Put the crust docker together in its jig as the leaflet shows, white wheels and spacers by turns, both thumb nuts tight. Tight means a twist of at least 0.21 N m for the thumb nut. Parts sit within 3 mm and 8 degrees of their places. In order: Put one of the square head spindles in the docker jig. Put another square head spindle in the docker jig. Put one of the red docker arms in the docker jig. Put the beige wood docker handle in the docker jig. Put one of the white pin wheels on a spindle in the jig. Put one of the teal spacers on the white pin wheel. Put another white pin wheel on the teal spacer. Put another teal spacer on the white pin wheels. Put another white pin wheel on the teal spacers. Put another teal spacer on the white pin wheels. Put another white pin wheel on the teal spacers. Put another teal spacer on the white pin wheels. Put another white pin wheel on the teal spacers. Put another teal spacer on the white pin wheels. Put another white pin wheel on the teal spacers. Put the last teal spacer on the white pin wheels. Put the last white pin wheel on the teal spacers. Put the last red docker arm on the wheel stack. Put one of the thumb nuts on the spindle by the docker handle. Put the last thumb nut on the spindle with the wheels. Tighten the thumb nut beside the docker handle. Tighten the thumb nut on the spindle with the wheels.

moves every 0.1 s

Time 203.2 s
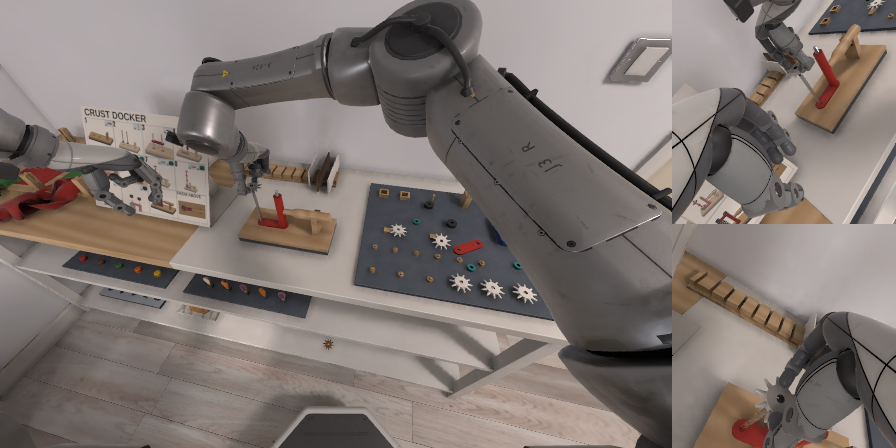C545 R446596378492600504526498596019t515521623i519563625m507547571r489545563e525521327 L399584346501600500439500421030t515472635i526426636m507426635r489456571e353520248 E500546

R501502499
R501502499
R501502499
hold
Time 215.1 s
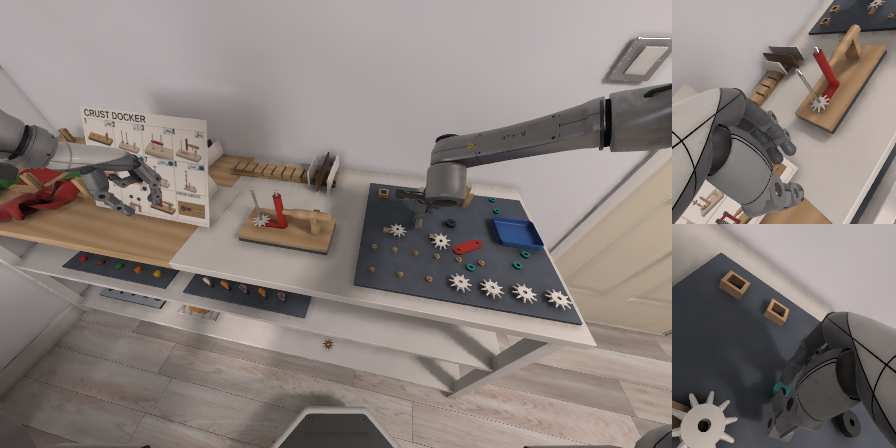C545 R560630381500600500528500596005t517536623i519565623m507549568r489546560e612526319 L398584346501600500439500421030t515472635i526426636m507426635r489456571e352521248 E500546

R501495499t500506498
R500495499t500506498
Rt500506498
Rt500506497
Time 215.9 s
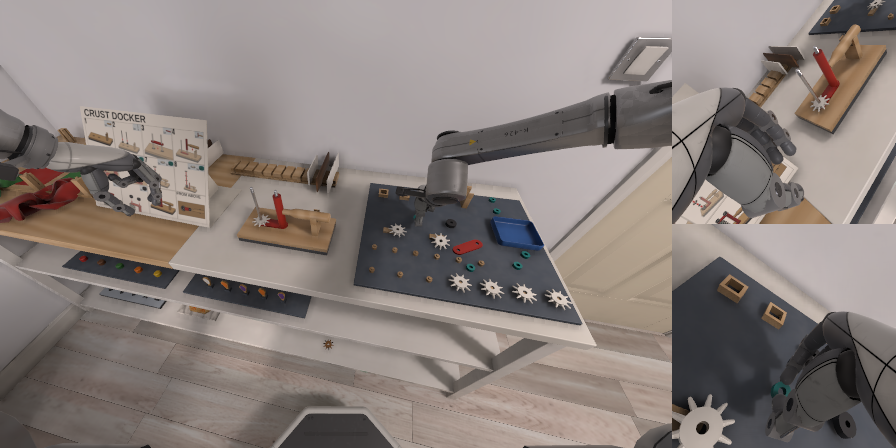C545 R560628382500600500528500596005t517536622i519565623m507549568r489546560e612525319 L398584346501600500439500421030t515472635i526426636m507426635r489456571e352521248 E500546

Rt500506498
Rt500506498
Rt500506498i501496499
Rt499506498
Rt499506498
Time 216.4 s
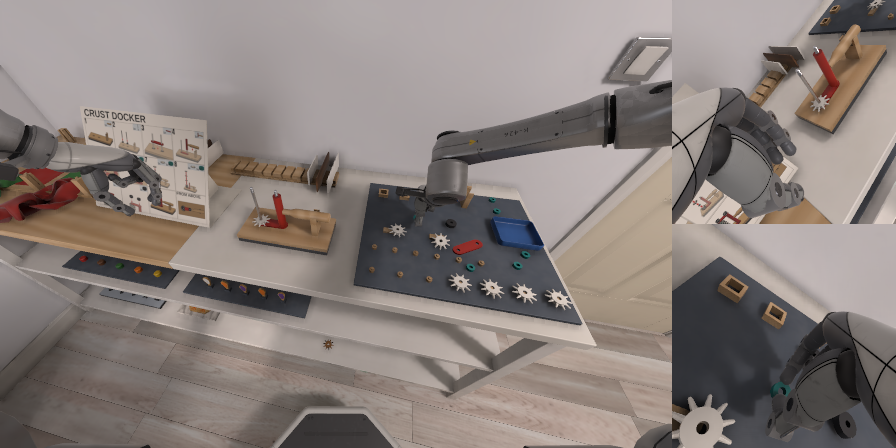C545 R560628382500600500528500596005t517536622i519565623m507549568r489546560e612525319 L398584346501600500439500421030t515472635i526426636m507426635r489456571e352521248 E500546

Rt499506498i500496499
Rt500506498
Rt499506498
Rt500506498
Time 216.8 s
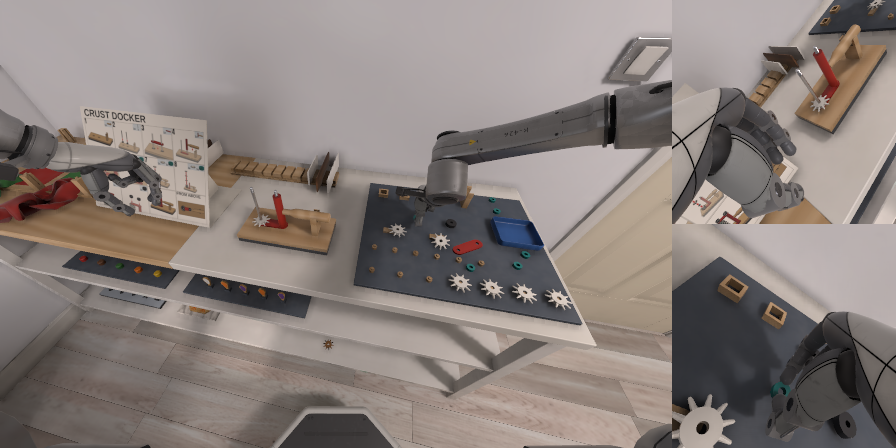C545 R560628382500600500528500596005t517536622i519565623m507549568r489546560e612525319 L398584346501600500439500421030t515472635i526426636m507426635r489456571e352521248 E500546

Rt500506498
Rt500506498
Rt500506498
Rt500506498
R501499499t500506498
R500496499t500506497
R499493499t500506497
R498488499t499506498
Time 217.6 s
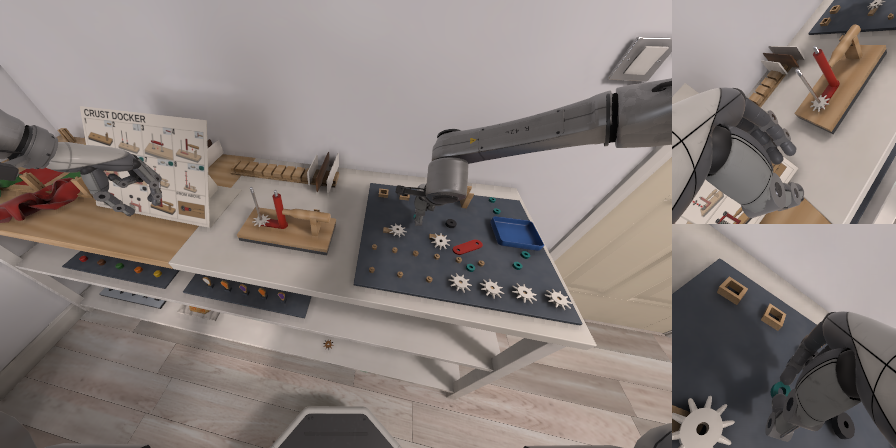C545 R559627382500600500528500596005t517536622i518565623m507549568r489546560e612525319 L398584346501600500439500421030t515472635i526426636m507426635r489456571e352521248 E500546

R497482499t499506498
R495476498t499506498
R494471498t499506498
R491465498t499506498
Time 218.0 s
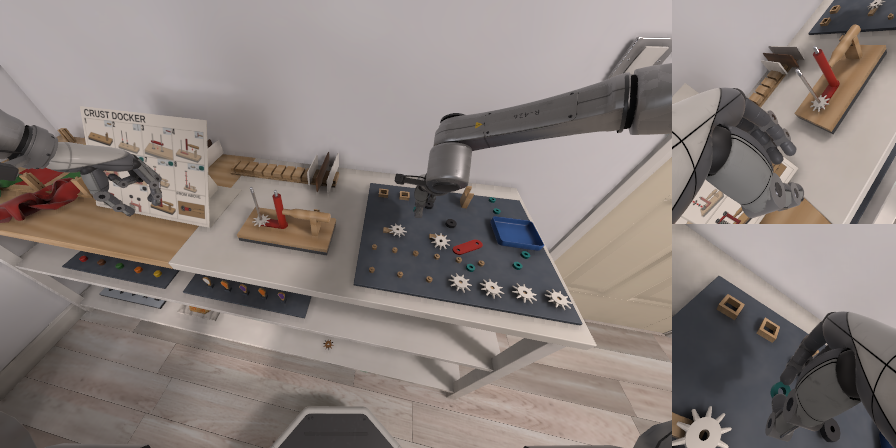C545 R557618381500600500528500596005t517536622i518565623m507549568r489546560e613520317 L398584346501600500439500421030t515472635i526426636m507426635r489456571e352521248 E500546

R488461499t499506498
R482458499t499506498
R477458499t499506497e485478500
R470461498t499506497
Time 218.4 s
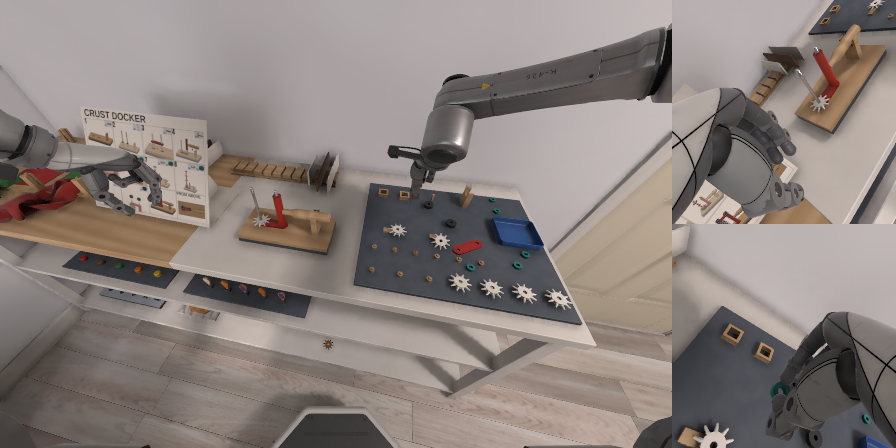C545 R550601381500600500528500596005t517537622i518565623m507549568r489546560e610511315 L398584346501600500439500421030t515472635i526426636m507426635r489456571e352521248 E500546

R463466498t499506497
R458474498498500501500t499506498
R455481499496500501500t499506498
R453489499496499501500t499506498
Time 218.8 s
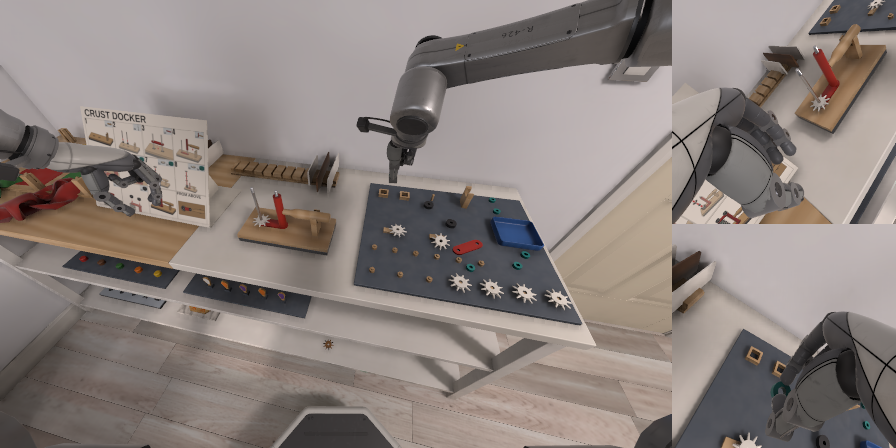C545 R533590380500600497528503596005t517536622i518565623m507549568r489546560e598506319 L398584346500600500439500421030t515472635i526426636m507426635r489456571e352521248 E500546

R452494498497499501500t499506498
R451497498497499501500t499506498e459501516
R450497498497499502500t499506498
R450498498t499506498
